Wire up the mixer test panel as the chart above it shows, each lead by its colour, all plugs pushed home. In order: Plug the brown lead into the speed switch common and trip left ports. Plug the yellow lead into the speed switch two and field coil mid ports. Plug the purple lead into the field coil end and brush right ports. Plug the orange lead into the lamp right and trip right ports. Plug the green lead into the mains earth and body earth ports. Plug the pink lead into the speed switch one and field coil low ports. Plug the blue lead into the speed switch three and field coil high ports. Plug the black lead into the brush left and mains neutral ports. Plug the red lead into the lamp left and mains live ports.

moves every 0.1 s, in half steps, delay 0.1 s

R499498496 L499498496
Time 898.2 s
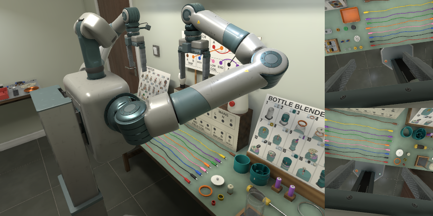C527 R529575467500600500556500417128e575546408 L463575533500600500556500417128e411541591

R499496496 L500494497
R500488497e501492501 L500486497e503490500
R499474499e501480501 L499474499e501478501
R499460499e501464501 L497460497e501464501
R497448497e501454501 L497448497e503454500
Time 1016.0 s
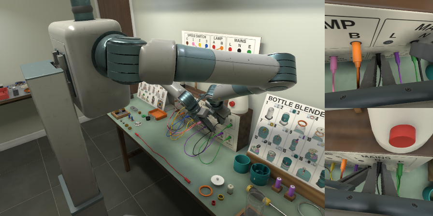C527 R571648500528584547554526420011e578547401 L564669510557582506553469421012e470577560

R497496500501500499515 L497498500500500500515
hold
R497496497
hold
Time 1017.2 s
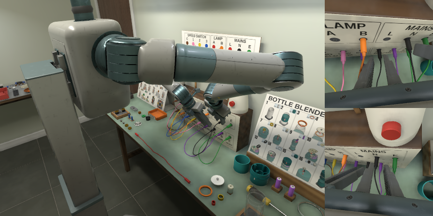C527 R568643493529584546554526420026e579545395 L555657510557582507554469422026e466573565

R447502423494530503500 L393420515501470507500e474472533
R444512423493540501500 L380448525503460509500
R446518425492544500500 L374472536504456510500
R444522426492546500500e488552522 L371498544502454511500e454526516
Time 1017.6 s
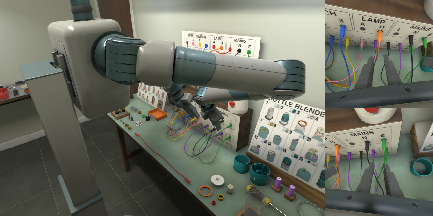C527 R560644479536585538538524410026e578549390 L536644513551584517568472433027e460568572

R444522426490546501500 L370512546502456511500e450530514
R443522425490544501500 L370520548502454511500e447530514
R443522425490544501500 L368524547502454511500e444534511
R444522423492544500500 L371524547504454510500e440534512
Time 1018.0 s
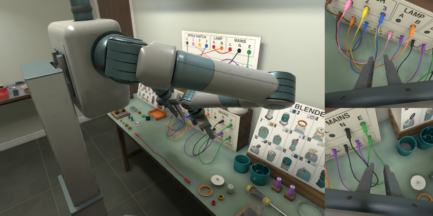C527 R550648466543587522512519403026e576558393 L514646521540587530585477453027e451573575

R444522423492546500500 L371526547504456510500e436532511
R444522423490546501500 L371526547502456511500e432528512
R444522423490546501500e479544525 L370524548502454511500e427526513
R444522426491546503500e486524538 L370522548502454511500e425522513
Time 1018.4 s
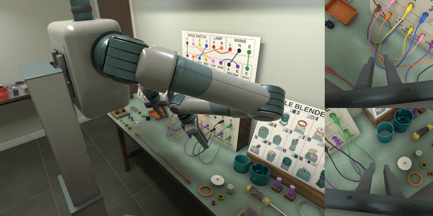C527 R541652453546588505484514402026e572569395 L492650529525588539596483477027e440578577

R444522426492544500500e492510546 L371522547502454511500e422518513
R446524425492544500500e490510545 L373524546502456511500e416514513
R446526425490544501500e486518532 L373524546504456510500e413508513
R447536429491546503500e485524525 L373524546504456510500e410502513
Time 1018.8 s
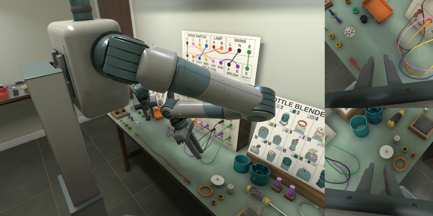C527 R531656440545589489459510409026e569573402 L470655537508589545599489504027e426582580

R451548436491546503500e480538511 L373528543504456510500e410498513
R458562449491546503500 L383546539502456511500e418502506
R464574462491546503500 L397568531502456511500e434512497
R474578478491544503500 L427586519501456510500e461526485
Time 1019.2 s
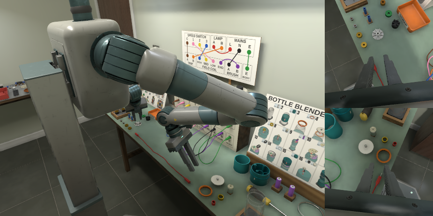C527 R523665430539588472435504424026e566580405 L449661545490588546595495530027e410582581

R482576490491544503500 L459596506503456509500e483548470
R490562498493536501500 L484582498501466507500e494554464
R496542501497524500500 L496560493500476506500e498546469
R497524500500512500500 L497532494500488503500e498526480
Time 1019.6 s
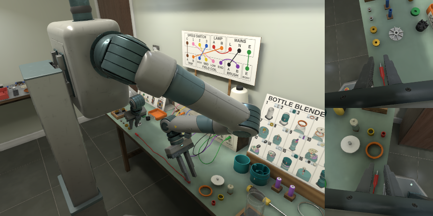C527 R520678428529586459419500442026e560589403 L442677547474587543585500552027e405589577

L499514496
hold
hold
hold
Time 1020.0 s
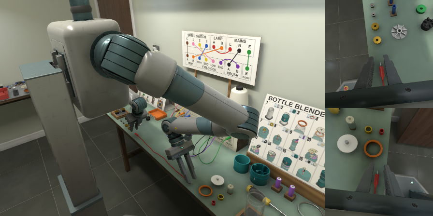C527 R520680428528586458417500445026e559590403 L441680546472587542584500555027e404592575

R500498500
hold
R500500500 L501498499
L503500497
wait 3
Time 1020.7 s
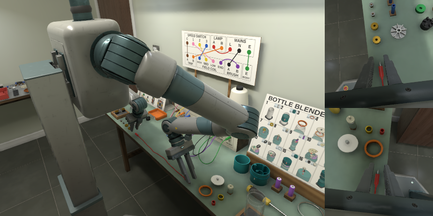C527 R520680428528587458417500445026e559590403 L442680546472587542584500555027e405592575

R497506500 L502504496
R496514504 L503512492
R491524511 L508524485
R488530517 L511528479
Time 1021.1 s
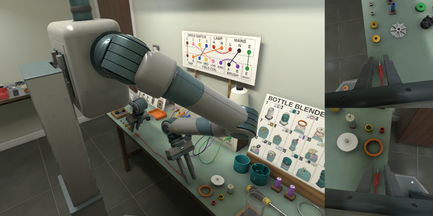C527 R520681429528587458417500445026e559591403 L442681546472587542584500555027e405593574

R482526522 L516526474
R481520526 L519518471
R484510524 L516510474
R488506517 L512504481e509520483
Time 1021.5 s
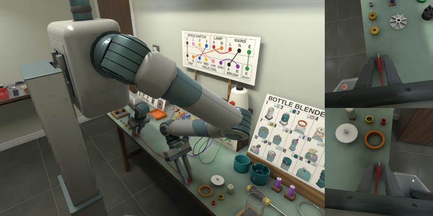C527 R517686433528586458417500445026e556594407 L445686541472587542584500555027e408597571

R493502507 L506502489e503512489
L502500493
R497498500
hold
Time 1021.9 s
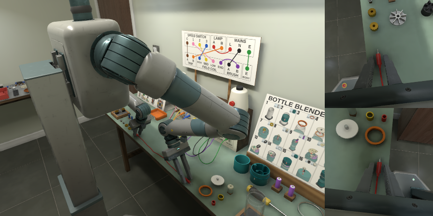C527 R516686435528586458417500445026e554595410 L446687540472587542584500555027e409600568

hold
R500498500500500500473 L499498499500498500473
hold
hold
hold
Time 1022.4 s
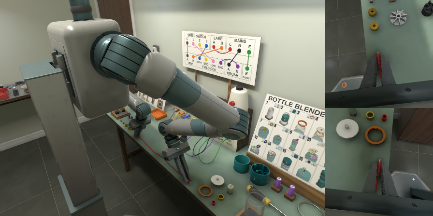C527 R516686435528586458417500445011e554595410 L446687540472587541583500556011e409600568

R499494499 L500494497
R499486499 L500484497
R497470503500496500500 L503466494501504499500
R497450506503490500500e517474515 L507444490501512499500
R497432514504478499500e527450540 L519424488500522497500
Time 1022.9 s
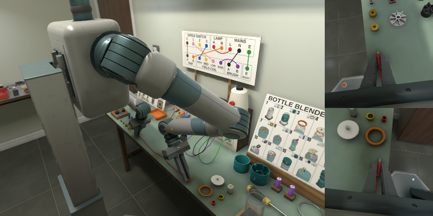C527 R516684435528586458417500444011e555594410 L447684539472587541583500555011e409599569

R502418523507468499500e532436552 L532410484499532496500
R510414534506460497500 L549410484499540496500
R523418545506456497500 L567418484500544494500
R532428555506456497500 L584432484500544494500
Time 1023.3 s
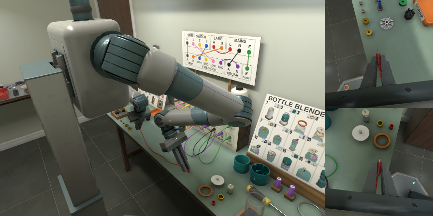C527 R516671439535588467428503431011e560585417 L452670537482588545592498540011e412595572

R543440564507456499500 L597446486500544494500e571474508
R549452569507456499500 L601458487500544494500e572470509
R552460575507454499500 L605464486499544493500e569466509
R553466577509454497500 L606466488499544493500e562466510
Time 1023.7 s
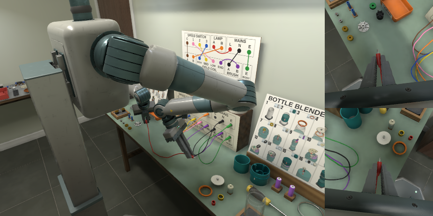C527 R523660450543588481449507414011e564573424 L467660535498588548599495514011e423591574

R553466577510454499500 L606466488499544493500e559462510
R554466575510456499500e527438491 L606468488499544493500
R554466575510456499500e526440484 L606468488497546491500
R554466575509456497500e526442481 L606468488499546493500
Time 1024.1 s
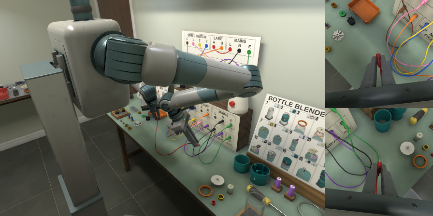C527 R533655464546589498474512404011e568561426 L486655534514588545599491488011e434585575

R554466575509454497500e524432485 L608466489499544493500
R554468575509454497500 L606468488499544493500
R554468578510454499500 L606468490497544491500
R553474579508456500500 L606472490497544491500
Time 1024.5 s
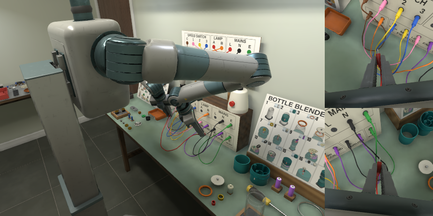C527 R542649477546588515501517401011e572551424 L505649532528588539592487462011e442578577

R551478581508456500500 L608476489497544491500e531454509
R547488582510456499500e512466478 L608484489499546493500
R544496585510454499500e509486475 L606494490499546493500
R537506578510456499500e507512469 L596504492497544494500
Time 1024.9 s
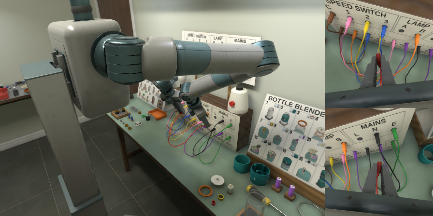C527 R551646492540586531527521406011e575541420 L524646530541586529578483439011e448570578

R529510569509456497500e505528465 L582512494497542494500
R520512550507466499500e502536468 L562514496497534494500
R510510534506478500500e499534479 L541512497499522496500
R505506520503488500500e499524487 L523506498
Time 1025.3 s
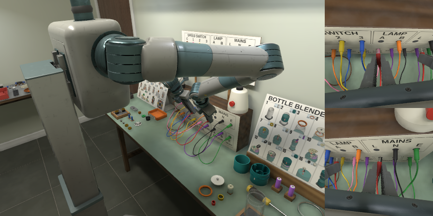C527 R558647504531584544550525417011e576544415 L540647530550585516559480422011e451566578

Re499514496 L509502497499504499500
hold
hold
hold
